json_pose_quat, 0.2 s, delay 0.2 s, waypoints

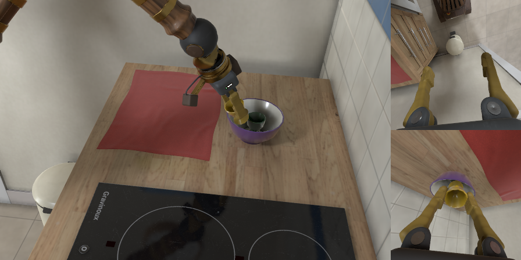R 319 -719 108, 26 -39 -88, 84 54 1, 35. L 428 -42 249, 0 1 -100, 0 100 1, 100. Camera -428 -702 640, 77 7 -63, 11 -99 3
{"right": {"position": [0.319, -0.719, 0.108], "rotation": [0.213, 0.465, 0.852, -0.112], "gripper": 0.035}, "left": {"position": [0.428, -0.042, 0.249], "rotation": [0.000, 0.000, -1.000, -0.003], "gripper": 0.100}}

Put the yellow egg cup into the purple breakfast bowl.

{"right": {"position": [0.321, -0.723, 0.099], "gripper": 0.030}, "left": {"rotation": [0.000, 0.000, -1.000, -0.002]}}
